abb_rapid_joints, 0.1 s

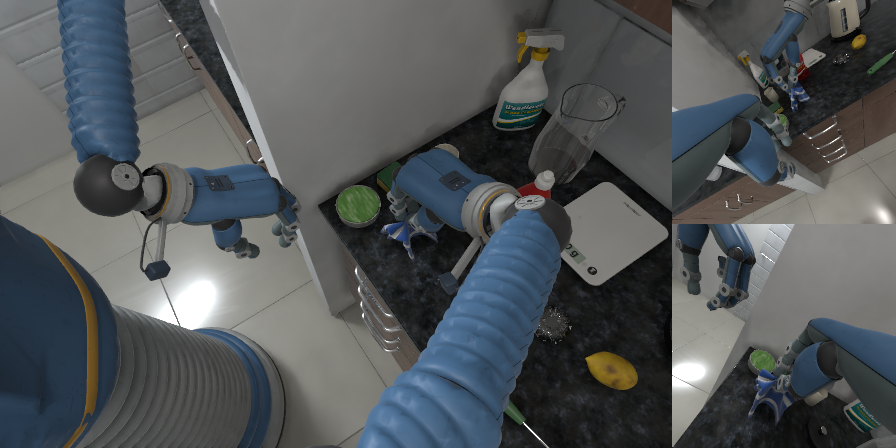R joints 76 29 81 52 -33 -59 -93, 767 -141 140, 0 26 -97, 0 97 26, 0, tips 27 63 198, 42 84 200, 12 84 200, -19 69 90. L joints 89 11 64 121 41 86 -59, 499 -46 162, -1 0 -100, -100 0 1, 36, tips 26 -43 198, 42 -105 200, 11 -106 199, -18 -65 107. Torso joints 474. Camera 488 -458 865, 17 46 -87, 85 -52 -10
T_ROB_R: MoveAbsJ [75.8,28.8,80.9,51.9,-33.4,-58.5,-92.6], vmax, fine, tool0;
T_ROB_R: g_MoveTo 0.0;
T_ROB_R: Set_thumb [27.1,62.6,198.4];
T_ROB_R: Set_index [41.8,83.8,199.7];
T_ROB_R: Set_middle [11.5,83.9,200.3];
T_ROB_R: Set_ring [-18.9,69.0,89.9];
T_ROB_L: MoveAbsJ [88.8,11.4,64.2,120.9,41.0,85.6,-59.5], vmax, fine, tool0;
T_ROB_L: g_MoveTo 36.1;
T_ROB_L: Set_thumb [26.4,-43.5,197.9];
T_ROB_L: Set_index [41.6,-105.3,200.1];
T_ROB_L: Set_middle [11.3,-105.6,199.4];
T_ROB_L: Set_ring [-18.4,-64.8,106.8];
Set_torso [474.2];

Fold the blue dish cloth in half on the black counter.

T_ROB_R: MoveAbsJ [75.7,29.0,81.6,52.3,-34.3,-58.7,-91.9], vmax, fine, tool0;
T_ROB_R: Set_thumb [28.2,79.3,193.2];
T_ROB_R: Set_index [39.7,75.8,196.6];
T_ROB_R: Set_middle [10.5,75.1,196.0];
T_ROB_R: Set_ring [-19.1,68.4,90.4];
T_ROB_L: MoveAbsJ [89.1,11.4,64.4,121.1,41.3,85.7,-59.5], vmax, fine, tool0;
T_ROB_L: g_MoveTo 36.0;
T_ROB_L: Set_thumb [26.2,-43.1,198.0];
T_ROB_L: Set_middle [11.6,-105.5,199.9];
T_ROB_L: Set_ring [-18.5,-64.8,106.9];
Set_torso [471.0];
